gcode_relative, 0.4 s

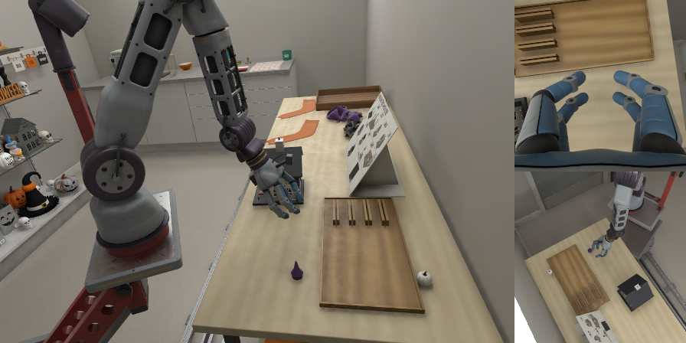R 598 0 169, 43 -28 -86, -53 -85 1, 40, tips 19 -28 147, 18 28 147, -18 28 147, -18 -28 147. Base. Camera 358 -757 702, 18 87 -46, 96 -26 -12

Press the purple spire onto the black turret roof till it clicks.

G91 G1 X-21.0 Y-83.7 Z-41.2 A1.0 B-0.3 C-27.0 S40.2
